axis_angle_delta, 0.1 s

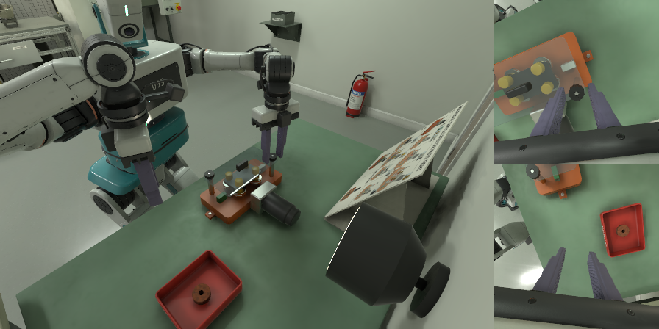R 355 -274 209, -1 0 -100, 76 -65 0, 41. L 489 63 113, 0 -2 -100, 50 87 -1, 42. Base. Camera 692 -508 575, -35 69 -64, 89 45 -1

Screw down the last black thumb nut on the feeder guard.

left position: 0.0 0.0 0.0; rotation: 0.00 0.00 1.00 3.0
base: 0.0 0.0 0.0
